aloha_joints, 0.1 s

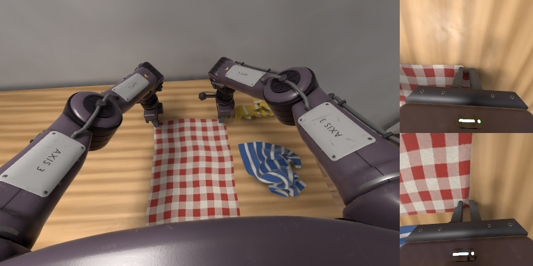R joints 78 2 -128 29 -58 25 40, 625 -152 833, 0 0 -100, 100 -2 0, 15. L joints 74 -5 -131 17 -60 31 36, 631 140 834, 0 0 -100, 100 -1 0, 15. Torso joints 814. Base. Head -6 57. Camera 126 -6 1511, 54 -5 -84, -10 -100 0
[1.299, -0.095, -2.287, 0.290, -1.045, 0.536, 0.620, 0.14, 1.360, 0.028, -2.227, 0.509, -1.014, 0.439, 0.698, 0.14, 0.814, 0.000, 0.000, 0.000, -0.099, 0.999]

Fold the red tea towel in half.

[1.298, -0.081, -2.250, 0.309, -1.056, 0.500, 0.605, 0.10, 1.358, 0.038, -2.217, 0.530, -1.012, 0.422, 0.703, 0.10, 0.814, 0.000, 0.000, 0.000, -0.098, 0.998]
